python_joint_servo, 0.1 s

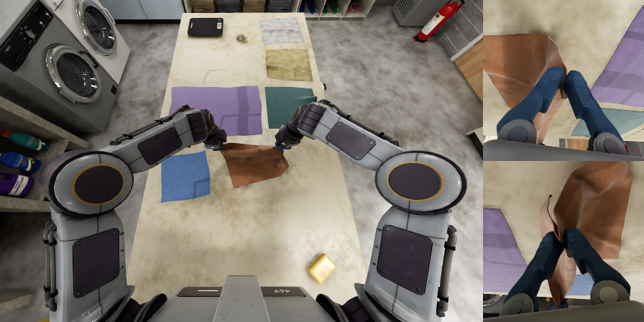R joints 119 13 36 74 36 -42 -127, 493 -145 934, 3 20 -98, -95 -30 -9, 2. L joints 122 2 33 76 27 -39 -95, 491 84 933, 9 -17 -98, 100 1 9, 1. Torso joints 463. Base. Head 0 69. Camera 216 0 1480, 36 0 -93, 0 -100 0
right.servo_j([2.083, 0.225, 0.626, 1.296, 0.627, -0.740, -2.214])
right.gripper.move(0.002)
left.servo_j([2.126, 0.043, 0.570, 1.333, 0.472, -0.681, -1.650])
left.gripper.move(0.001)
torso.move(0.463)
base.move(0.000, 0.000, 0.000)
head.move(0.002, 1.200)

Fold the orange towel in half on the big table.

right.gripper.move(0.001)
left.servo_j([2.126, 0.043, 0.570, 1.332, 0.472, -0.683, -1.650])
left.gripper.move(0.000)
